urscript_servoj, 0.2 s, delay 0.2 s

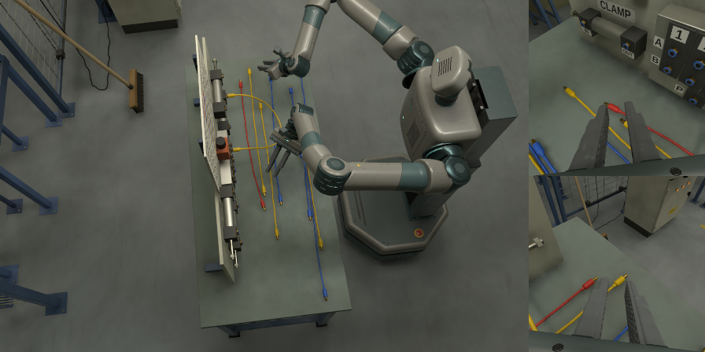R joints 110 52 -119 121 -130 95 -58, 641 -430 1018, 50 -56 -66, -77 -63 -4, 23. L joints 108 4 -115 99 -107 100 -40, 662 65 1018, 51 53 -68, 74 -68 2, 23. Torso joints 695. Base. Camera 712 777 2715, -1 -38 -93, -99 12 -4
servoj([1.9155, 0.9138, -2.0819, 2.1149, -2.2729, 1.6607, -1.0083]) # right
rq_move(208) # right
servoj([1.8876, 0.0648, -2.0026, 1.7249, -1.8604, 1.7408, -0.6927]) # left
rq_move(208) # left
set_torso([0.695])
set_base([0.000, 0.000, 0.0000])

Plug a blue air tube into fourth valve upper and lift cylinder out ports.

servoj([1.8570, 0.8388, -2.0513, 1.9840, -2.1014, 1.8172, -0.7767]) # right
rq_move(202) # right
servoj([1.8802, 0.0253, -2.0695, 1.5837, -1.6578, 1.7811, -0.5140]) # left
rq_move(202) # left
set_base([0.000, 0.000, 0.0001])
